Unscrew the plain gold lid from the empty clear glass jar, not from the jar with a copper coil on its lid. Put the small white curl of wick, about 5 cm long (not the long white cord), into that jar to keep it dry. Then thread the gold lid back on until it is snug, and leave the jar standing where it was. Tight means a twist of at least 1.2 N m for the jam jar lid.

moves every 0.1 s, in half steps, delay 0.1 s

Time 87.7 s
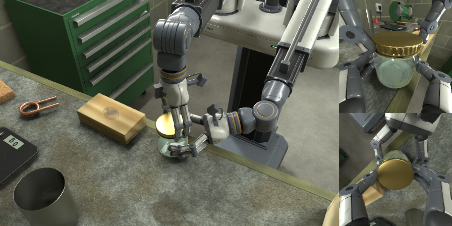C544 R502639386500600500539500408075t500453645i512543647m488546647e509581410 L501652386403521490490500600076t500547645i512454646m488454647e573632412

Rt500493500i500509500m500508500
Rt500490500i500514500m500510500
Rt500492500i500511500m500507500
Rt500496500i500505500
hold
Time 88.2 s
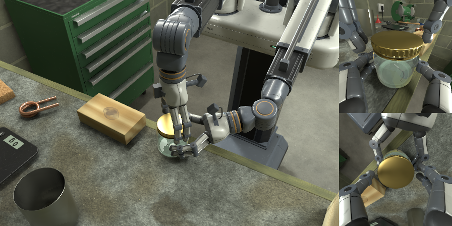C544 R501639386500600500537500407096t500443645i512556647m488555647e509581410 L502653386403521488487500599076t500547645i512454646m488454647e573632414

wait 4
Lt500481499i500516499m500517498
Lt500499500i500500501m500500501
Lt500501500i500499500m500498500
Lt500502500i500497500m500497500
Lt500503500i500497500m500497500
Lt500507500i500493500m500493500
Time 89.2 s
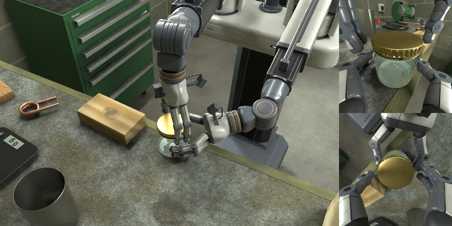C544 R501639386500600500537500407097t500443646i512557647m488556647e509581410 L502653386403521487487500599082t500550645i512451646m488451647e573632414

Lt500515500i500487500m500487500
Lt500512500
Lt500507500
Li500497500
hold
hold
